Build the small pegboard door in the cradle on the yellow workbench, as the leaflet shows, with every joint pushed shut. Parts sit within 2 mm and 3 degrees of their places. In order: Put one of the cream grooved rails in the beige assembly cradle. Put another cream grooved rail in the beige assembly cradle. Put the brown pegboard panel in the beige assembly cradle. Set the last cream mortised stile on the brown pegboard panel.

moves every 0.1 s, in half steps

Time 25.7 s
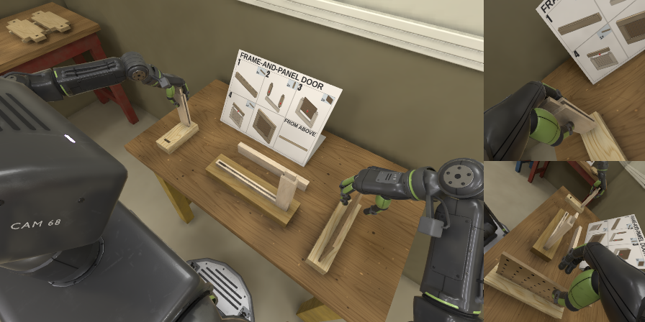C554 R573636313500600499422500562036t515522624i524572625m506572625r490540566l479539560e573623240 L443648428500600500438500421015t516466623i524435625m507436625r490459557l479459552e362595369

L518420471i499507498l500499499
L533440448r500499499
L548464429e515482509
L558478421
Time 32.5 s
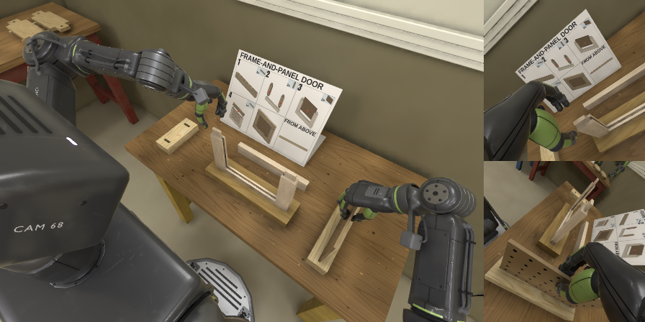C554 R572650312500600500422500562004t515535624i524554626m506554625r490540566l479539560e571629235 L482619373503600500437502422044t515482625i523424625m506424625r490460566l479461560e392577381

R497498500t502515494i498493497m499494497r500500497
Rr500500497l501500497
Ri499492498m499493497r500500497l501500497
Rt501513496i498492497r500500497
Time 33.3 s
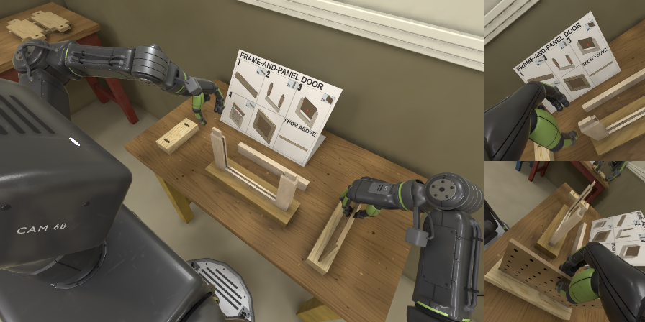C554 R572644313500600500422500562002t515537624i523553625m506553625r490540559l479539553e571627237 L479620378513599491437501422044t515482625i523424625m506424625r490460566l479461560e385581380

R497406502502506499500 L449522581464500457500
R496396501500518500500e516450510 L455532581461500454500
R496390495500530500500r499501499l500501499e518440496 L468540573460498453500
R496390495500538500500e516444498 L483544559465498456500
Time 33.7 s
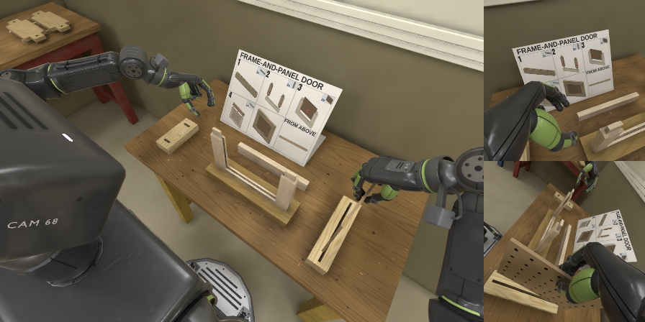C554 R572622313500600500433500574001t515537624i523553625m506554625r490541557l479540552e575617238 L472627394544582464437499422044t515482625i523424625m506424625r490460566l479461560e364593370

R493392501500542500500e511450511 L492542545472498464500
R492392503500542500500t501514495r500501499l500501499 L495528529481498476500
R494390505500542500500e507438512 L496512514493498488500
R487400506500544500500e506434511
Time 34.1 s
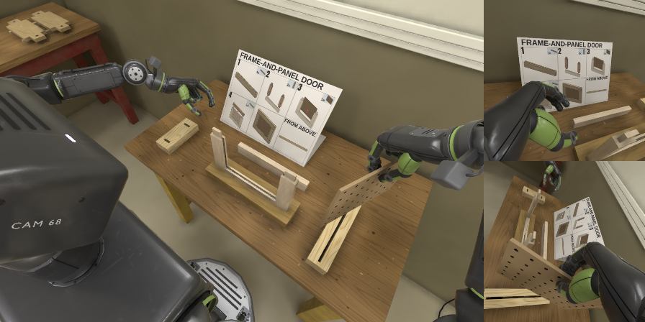C554 R570599314500600499459501591001t514537624i523553625m506554625r490542556l478542551e577605241 L472632400556570456438500422044t515482625i523424625m506424625r490460566l479461560e361597368

R471410512503544500500e503442520
R451432528502544499500e499456531
R431454542502544499500
R419474549503544500500 L500498500
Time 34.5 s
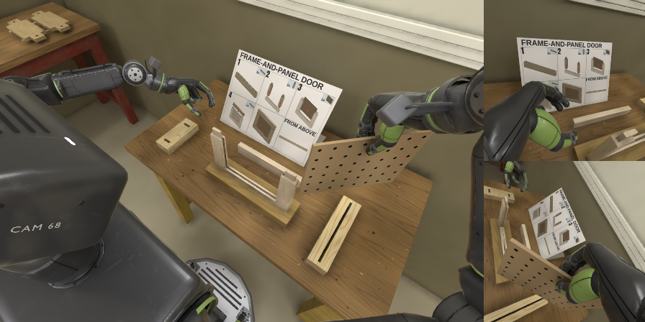C554 R559586321501600500491500600001t514537624i523553625m506554625r490542556l478542551e577594247 L472632399556570456438500421044t515482625i523424625m506424625r490460566l479461560e361597368

R411488552503544500500e492460545
R410496553503542500500e485452552
R410500553503542500500e480446559
R409500556503542500500e471438566
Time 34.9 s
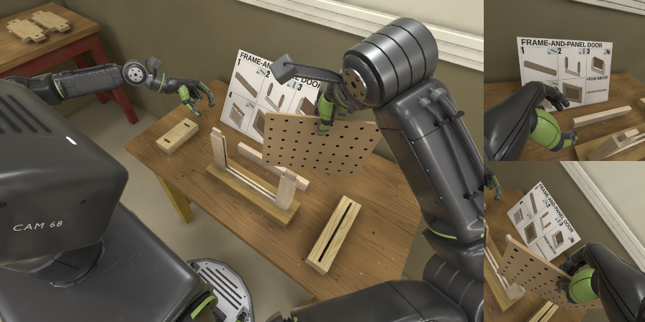C554 R539586333501600501523498597001t514537624i523553625m506554625r490542556l478542551e574584259 L472632399556570456438500422044t515482625i523424625m506424625r490460566l479461560e361597368

R408496557503542500500e461420567
R408500557503542500500e446412568 L500498497
R409496559503542500500e433410570
R411500555503540500500e422420572
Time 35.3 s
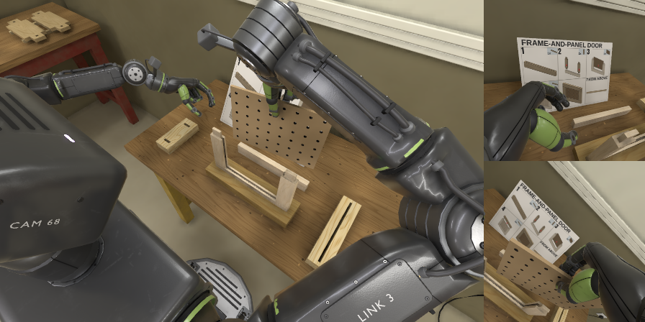C554 R519586347502600502552497586001t514537624i523553625m506554625r490542556l478542551e562566274 L472632399556570456438500422044t515482625i523424625m506424625r490460566l479461560e361597368

R413504548503538500500e413426564
R435514533503530500500e431454549
R467526516503516500500e465482527
R494528502e491496507
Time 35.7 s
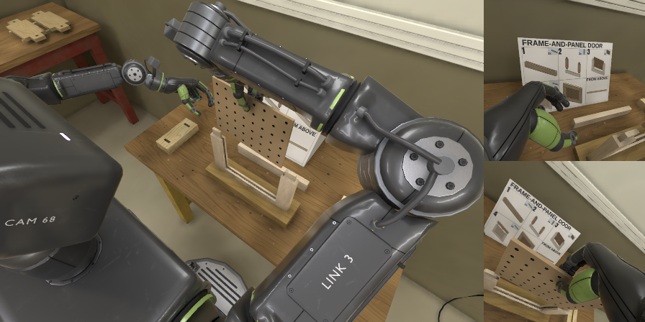C554 R507591354503600503566496575001t514537624i523553625m506554625r490542556l478542551e549555284 L471632400556570456438500422044t515482625i523424625m506424625r490460566l479461560e361597368

hold
hold
R498496497500500500500
hold
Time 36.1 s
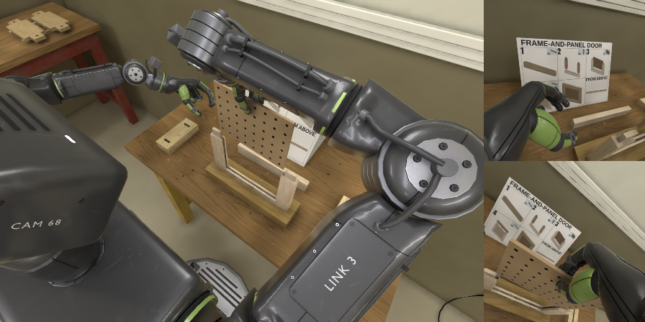C554 R508592353503600503566496575001t514537624i523553625m506554625r490542556l478542551e549555284 L472632399556570456438500422044t515482625i523424625m506424625r490460566l479461560e361597368

hold
hold
hold
hold
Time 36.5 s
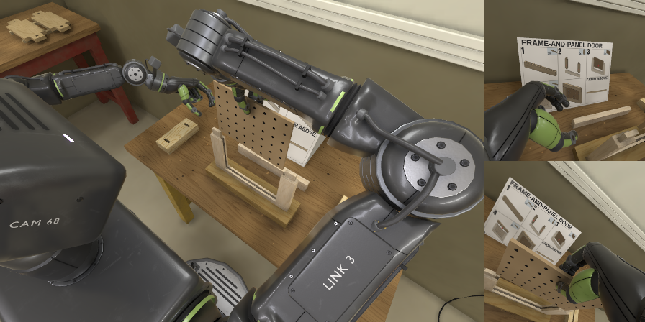C554 R508592354503600503566496575001t514537624i523553625m506554625r490542556l478542551e549555284 L472632399556570456438500421044t515482625i523424625m506424625r490460566l479461560e361597368

R503496495 L503496495
R503496495
hold
L501498494
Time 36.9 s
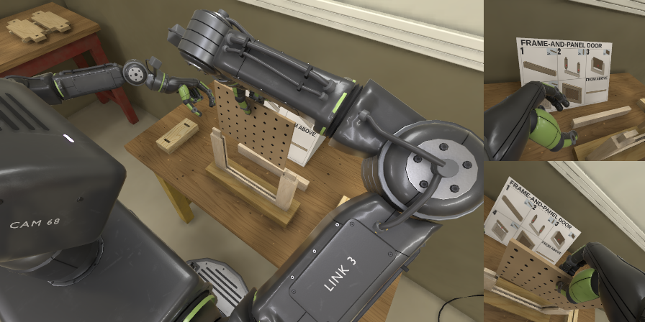C554 R508592353503600503566496575001t514537624i523553625m506554625r490542556l478542551e549556284 L472632399556570456438500422044t515482625i523424625m506424625r490460566l479461560e361597368

hold
hold
R501498494
R502498496502496499500
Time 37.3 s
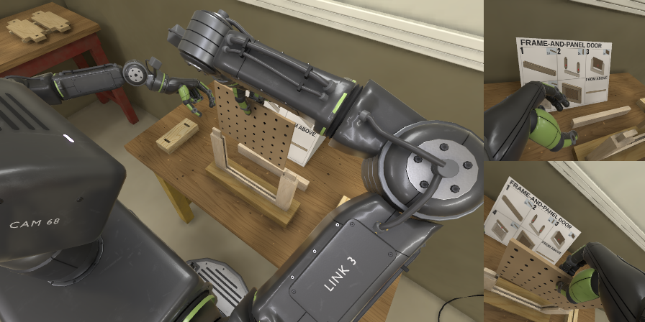C554 R508593353503600503566496575001t514537624i523553625m506554625r490542556l478542551e549556284 L472632399556570456438500422044t515482625i523424625m506424625r490460566l479461560e361597368

R503498498500494497500
R503498498500494497500
R502500496
R500504497
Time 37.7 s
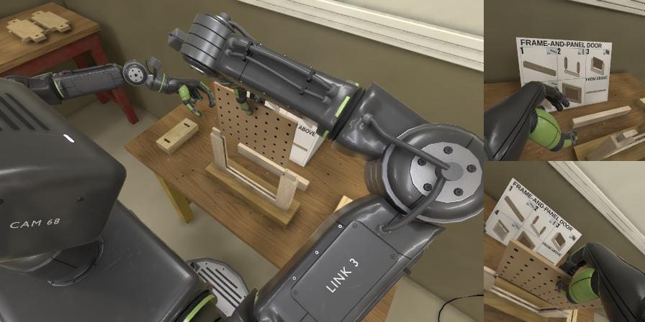C554 R509593353504600503563495577001t514537624i523553625m506554625r490542556l478542551e550556283 L472632399556570456438500422044t515482625i523424625m506424625r490460566l479461560e361597368

R499508496
R499512496
R499518496
R499526496
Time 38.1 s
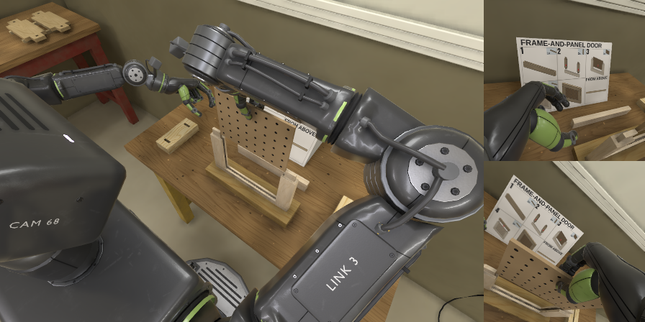C554 R508597353504600503563495577001t514537624i523553625m506554625r490542556l478542551e550557284 L472632399556570456438500422044t515482625i523424625m506424625r490460566l479461560e361597368

R500520497
hold
L500496497
hold
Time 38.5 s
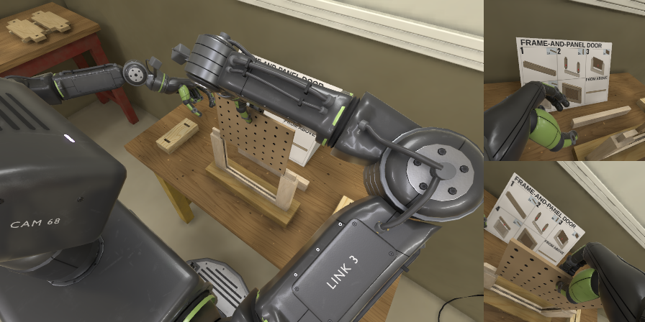C554 R508599353504600503563495577001t514537624i523553625m506554625r490542556l478542551e551559284 L472632399556570456438500422044t515482625i523424625m506424625r490460566l479461560e361597368

hold
hold
hold
hold
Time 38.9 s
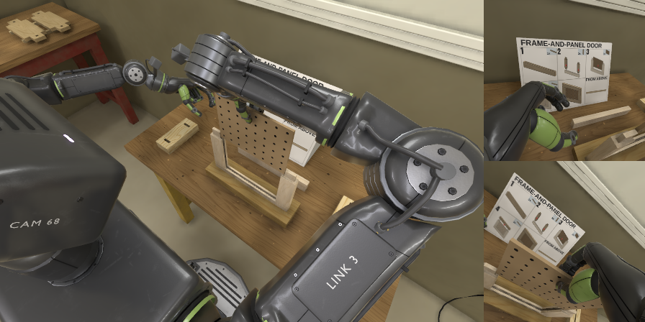C554 R508599353504600503563495577001t514537624i523553625m506554625r490542556l478542551e551559284 L472632399556570456438500422044t515482625i523424625m506424625r490460566l479461560e361597368

R499496496
hold
hold
R500498497500498500500
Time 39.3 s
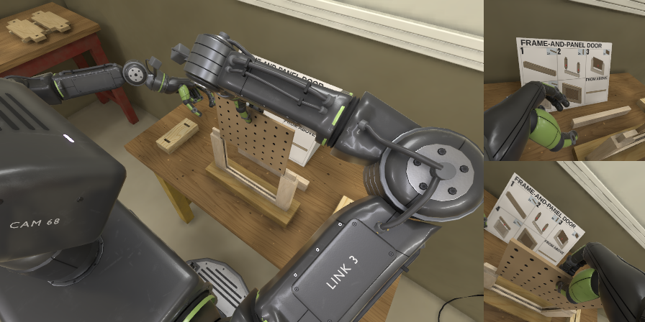C554 R508599353504600503563495577001t514537624i523553625m506554625r490542556l478542551e551559284 L472632399556570456438500422044t515482625i523424625m506424625r490460566l479461560e361597368

R502500499
R502506499500498500500
R500510497
R499510496
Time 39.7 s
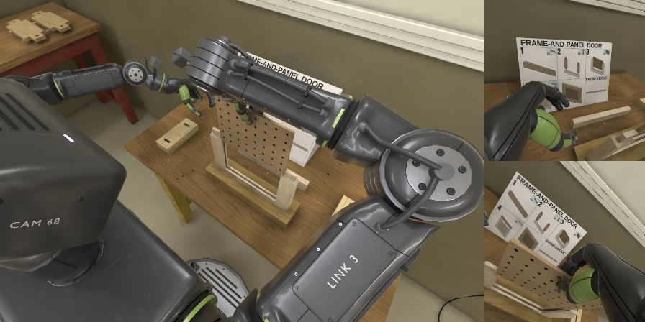C554 R508601353504600503562495578001t514537624i523553625m506554625r490542556l478542551e551560285 L472632399556570456438500422044t515482625i523424625m506424625r490460566l479461560e361597368

R499508496
hold
hold
hold
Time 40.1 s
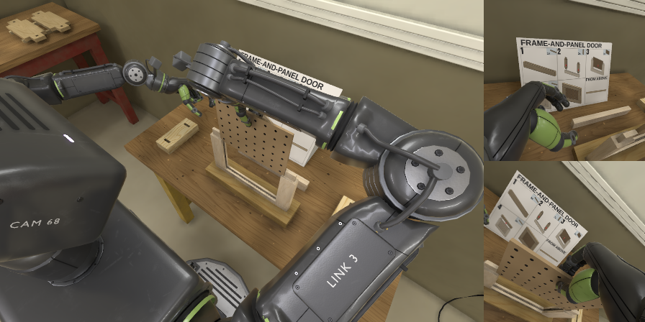C554 R508602353504600503562495578001t514537624i523553625m506554625r490542556l478542551e552560285 L472632399556570456438500422044t515482625i523424625m506424625r490460566l479461560e361597368

R502518496500500503500
R505542496
R503560498e509524508
R503568500e507526512
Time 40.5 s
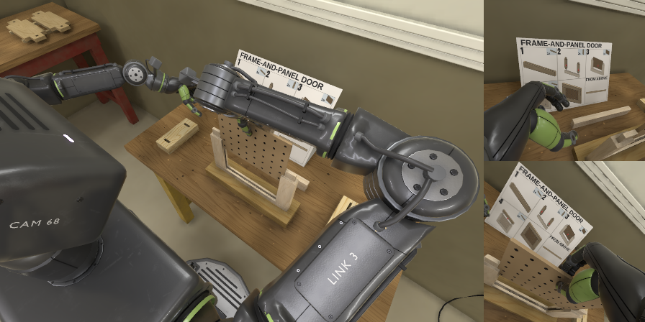C554 R509612354503600503562496578001t514537624i523553625m506554625r490542556l478542551e553564286 L472632399556570456438500422044t515482625i523424625m506424625r490460566l479461560e361597368

R501574502e507534515
R503576500e505538516
R504574499e506538513
R505568496
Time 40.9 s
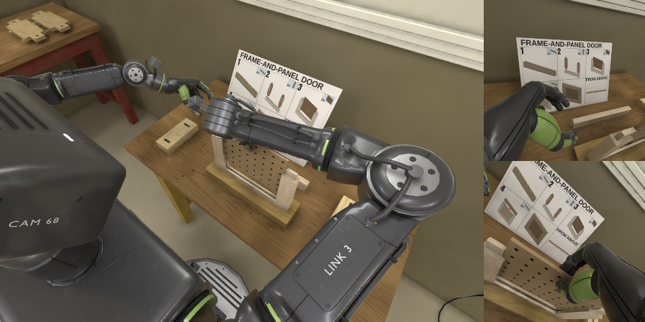C554 R509629354503600503562496578001t514537624i523553625m506554625r490542556l478542551e555572289 L472632399556570456438500422044t515482625i523424625m506424625r490460566l479461560e361597368

R501558494
R498546497
R498534497t500513495m500493496r500501500
R496526495 L500498497
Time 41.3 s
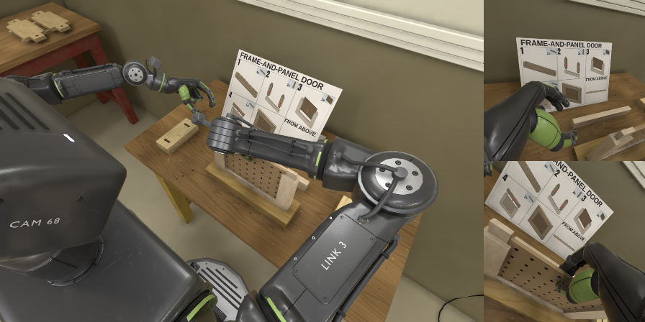C554 R509639354503600503562496578001t514537624i523553625m506553625r490542556l478542551e556578291 L472632399556570456438500422044t515482625i523424625m506424625r490460566l479461560e361597368

R498512497
R500502497
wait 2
R501500494t500507498i500497499m500497499
Rt500500501i500499500m500499500
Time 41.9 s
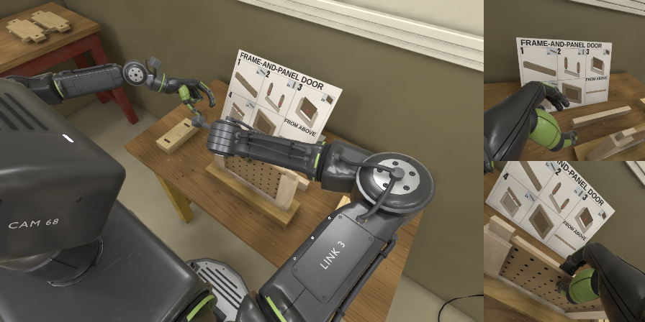C554 R509640354503600503562496578001t514537624i523553625m506553625r490543556l478542551e556579291 L472632399556570456438500422044t515482625i523424625m506424625r490460566l479461560e361597368

R501498494t500498500i500502500m500502500
R502494496t500496500i500504500m500504500
R502470496t500490499i500513500m500513500r500499502l500499501
R503442495501500502500t500498500i500504500m500504500r500498504e500466487
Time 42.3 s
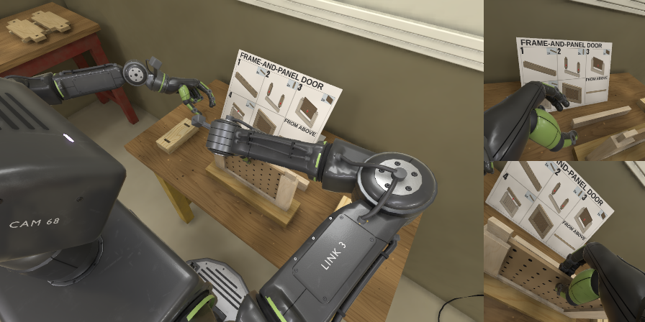C554 R509638353503600503562496578011t514532624i524558625m506558625r490542557l478541551e556578290 L472632399556570456438500422044t515482625i523424625m506424625r490460566l479461560e361597368

R516424495505500506500t501490500i500513500m500512500r500499503l501498505e514464466
R536422494511500514500t501496500i500506500m500506500r500497504l501499504e534480443
R570450498519500528500t501493500i500510500m500509500r500499505l501499506e566520410
R600480501529498541500i500504500e583556379 L505498496
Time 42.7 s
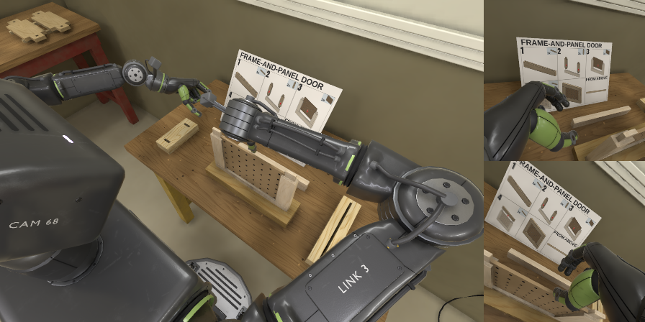C554 R516624354492599511562497578030t515525624i524569625m506569625r490539562l479539556e564575278 L472632399556570456438500422044t515482625i523424625m506424625r490460566l479461560e361597368

R616502498533498545500t500495500i500505500m500505500r500501503l500500504 L522512498
R617508497533498545500t500496500i500504500m500504500r500500502l500500502 L540528499
R614514499533498545500r500500502 L554544501
R607520500531498542500t500497500i500502500m500503500 L562552502500498500500
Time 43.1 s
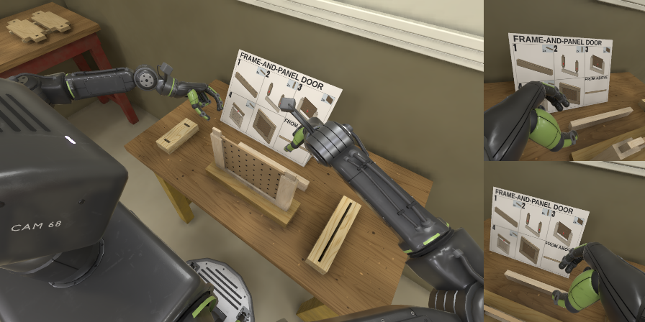C554 R540625355459585532562499579040t515520624i524575625m506574625r490540565l479539559e576592250 L480638399556571456438500422044t515482625i523424625m506424625r490460566l479461560e367598373

R584542500526500533500 L567558501
R558568500519502524500i500501500e500546462 L567560498
R528584501510500513500 L561562493
R509586498504500505500 L551564490
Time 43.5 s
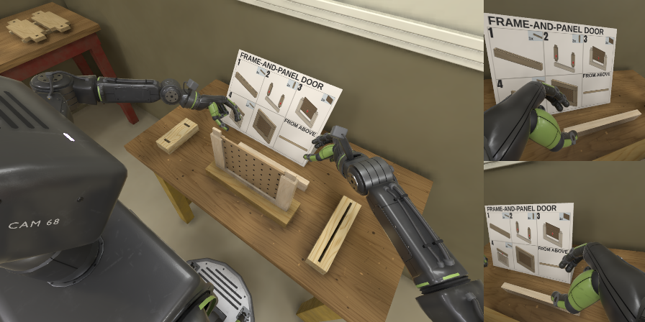C554 R553638356445571543561500579043t515518624i524576626m506576625r490540566l479539559e577602240 L494651399556570456438500421043t515482625i523424625m506424625r490460566l479461560e381601380

R499590498 L539566485e549518517
R500590500e495538509 L529564482e544516514
R499588498e494536512 L522552486
R500580500e493534511 L516536488
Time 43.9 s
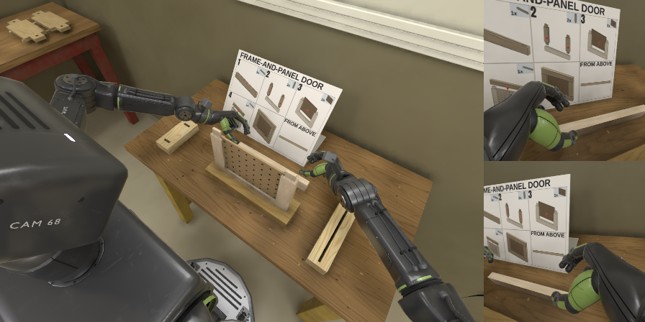C554 R554657356444571543561500579043t515518624i524576626m506576625r490540566l479539559e576610241 L502665396556570456438500421043t515482625i523424625m506424625r490460566l479461560e390605383

R499568498e495532509 L507520492
R500544497
R499522496
hold
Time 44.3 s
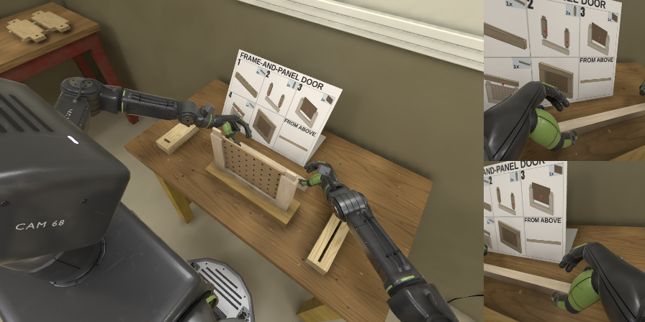C554 R554668356444571543561500579043t515518624i524576626m506576625r490540566l479539559e575616242 L503668395556570457439500421043t515482625i523424625m506424625r490460566l479461560e391607383

R499498498
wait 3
R497498500 L499498498
L497500500
hold
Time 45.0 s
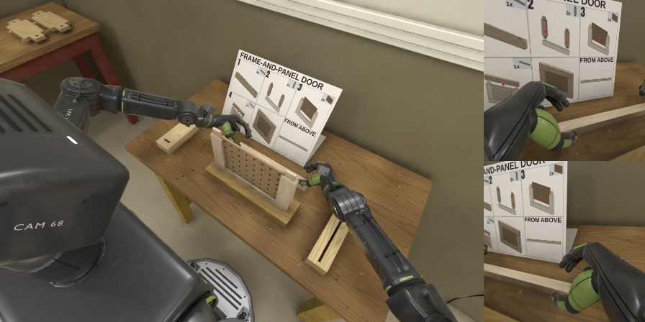C554 R553669356444571543562500579043t515518624i524576626m506576625r490540566l479539559e575616242 L503668396556571457438500421043t515482625i523424625m506424625r490460566l479461560e391607383

R500496500
hold
hold
R500516497 L500514497
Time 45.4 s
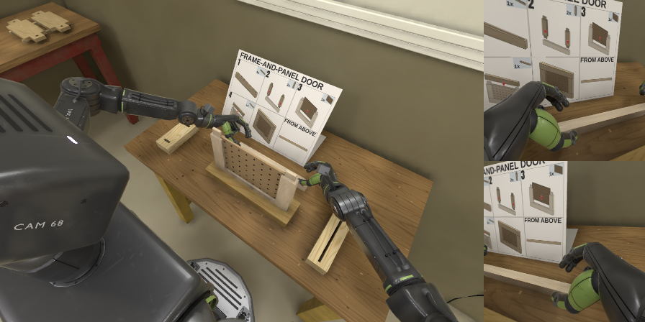C554 R554668356444571543562500579043t515518624i524576626m506576625r490540566l479539559e575616243 L502668396556571457439500421043t515482625i523424625m506424625r490460566l479461560e391607383

R502534496t500501500i500499500 L503534498t500499500i500501500
R502544496t501505500i500497500m500498500r500500499 L503544498t500494499i500503500m500502500r500500499l500500499
R500544497t500504500i500495500m500496500r499500500 L502544499t500495500i500505500m500504500r500501500l500499500
R499538498t500504500i500495500m500495500r499500500 L500538497t500495500i500505500m500505500r500501500l500499500
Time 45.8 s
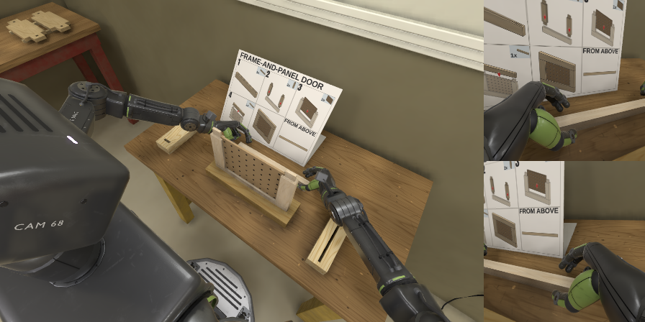C554 R554677356444571543562500579038t515521624i524573626m506575625r490540566l479539559e574620243 L503677396556571456438500421037t515478624i523426625m506425625r490460566l479461559e394611383

R499528498t500503500m500495500r500500501 L499528498i500504500m500504500r500500501l500500501
R500514497t500504500i500498500m500499500r501500500 L499514498t500497500m500501500r500499500l500501500
Rt500501500m500499500 Lt500491498i500505499m500504499r500499498l500500498
R499498498t500504499i500497499m500498499r500500499 Lt499500500i501500500m500501500r500500499l500500499
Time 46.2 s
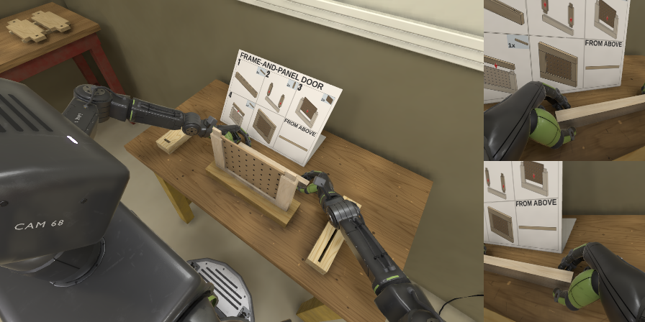C554 R554681356444571543562500579031t515524624i524570626m506571625r490540566l479539559e573622244 L503681396556571456438500421029t516474624i523431625m506429625r490460566l479461559e395613383

Rt500503500i500495500m500496500r499500500 Lt499497500i500505500m500504500
Rm500496500 Lt500499501m500503501r500500501l500500501
Rt500502501i500496501m500496501 Lt500497500i500505500m500504500
Rt500503500i500495500m500496500 Lt500496500i500505500m500504500
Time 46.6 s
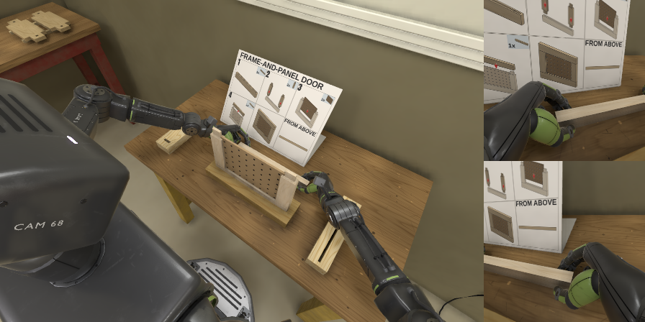C554 R554681356444571543562500579023t515527624i524565626m506567625r490540566l479539559e573622244 L503681396556571457438500421022t515471624i524436625m506433625r490460566l479461559e395613383

Rt500503500i500494500m500495500 Lt500496500i500505500m500505500
Rt500504500i500493500m500495500r501500500 Lt500501500i500505500
Rt500499500i500499499m500495500 Li500500499m500505500
Ri500500499m500495500 Lm500505500
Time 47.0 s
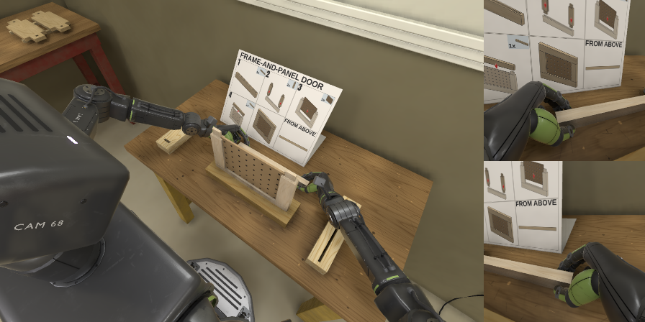C554 R554681356444571543562500579018t515528625i524560626m506561625r490540566l479539559e573622244 L503681396556571457439500421018t515472625i524439626m506438625r490460566l479461559e395613383

Rt500505499i499495499m500499500 Li500499500m500502500
Rt501512497i499492498m500498498r500501498l500500498 Lt501492499i499504500m500501499
Rt501518495i499490497m499495497r500500497 Lt501486497i499508499m500504498r500500497l500500497
R499494498t501518495i499490497m499494497l501500497 L500494497t502482495i499509498m500506497l501500497
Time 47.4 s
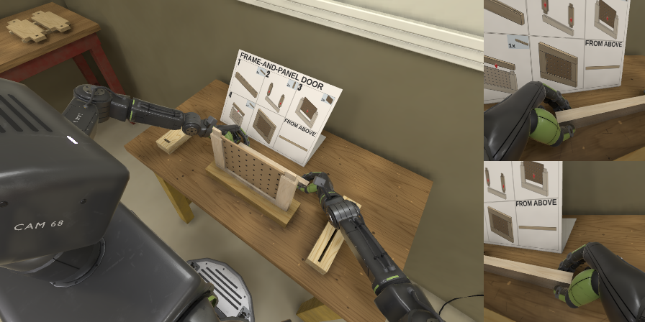C554 R554681356444571543562500579016t515529624i524559626m506560625r490540564l479539558e573622244 L503681396556571457438500421016t515471625i524440626m506439625r490460565l479461559e395613383

R499472498i498490497r500500497 L499472498t501484495i499508497m500507496r500500497
R499442498r500500497l501501498 L496444498t501483495i498509497m500508496r500500497l501499498e487468503
R497414492l500500498 L494418492l500500498
R493398488r500500497l500500498e512448480 L489402486r500500497l500500498
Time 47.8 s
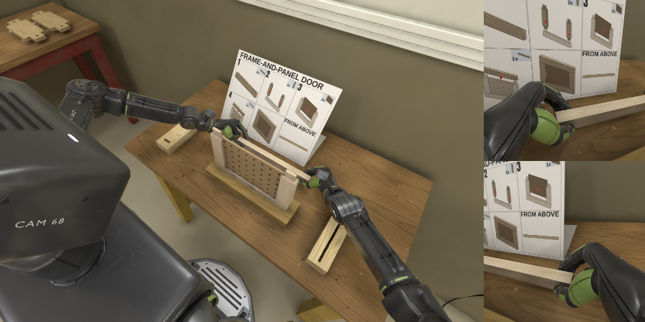C554 R554671356444571544562500579015t515529624i524559626m506560625r491540561l479540555e575617242 L503671396556570457439500421015t515470624i523440625m507440625r490460561l479460555e392608383

R489390483e513444477 L488392484i499509497m499508497r500500497l500500498
R488388484r499500497l500501498e510448480 L489388489
R486394486e506454482 L486392488r500499497l500499498
R487394490e504458489 L484392487
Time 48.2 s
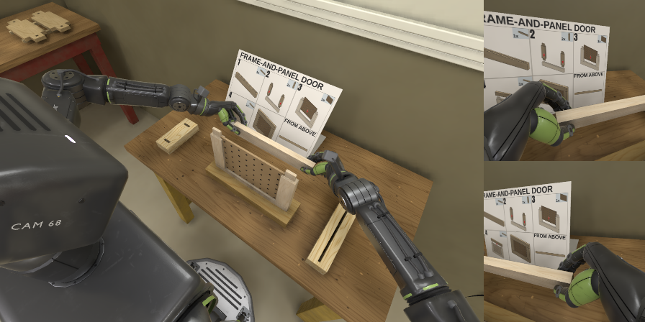C554 R551647353445571544562500579015t515530624i524559626m506560625r490540558l479540553e577606237 L500648393556571457439501421015t515470624i524440626m506440625r490460558l479460553e384599382

R486396488i498489496r500501499l500501498e504458489 L486396483
R484394487e502460493 L491396482r499499499l500499499
R484392482e503462490 L489398483
R481394476t502516495r500501499l500501499e497460487 L485400481
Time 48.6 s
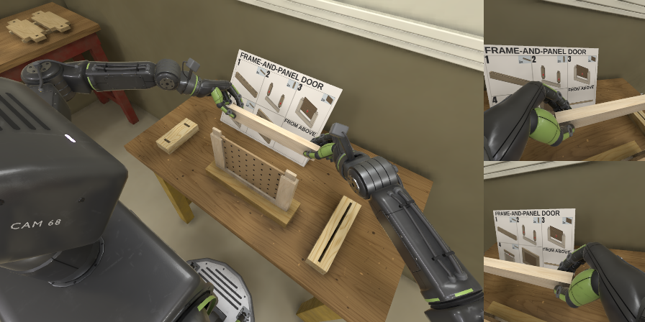C554 R549625350445571544562500578015t515530624i524559626m506560625r490541557l478541551e577598235 L498626390556571457439501421015t514470624i524440625m506440625r490458557l478459552e380592379

R464426457e498472471 L468428462t502483495r500499499
R446456438e495484455 L450452443
R438486424m500495498r500502499 L441480432
R445504426 L444500435
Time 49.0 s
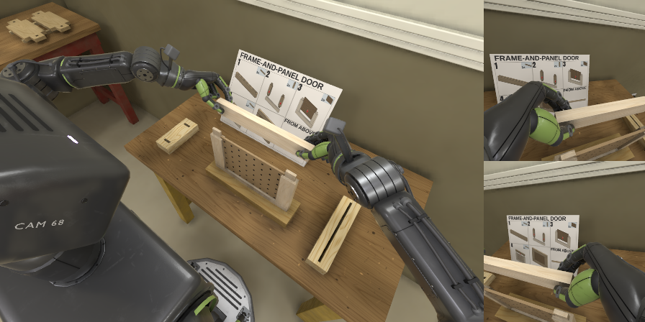C554 R539614338445571544562500578015t515529624i524559626m506560625r490542556l478542551e576594226 L489615379556571457439501421015t515470624i524440625m506440625r490458556l478458551e370590374

R469524454 L463524456
R489534483 L484536480
R502524499 L496526495
R504508502 L498510501
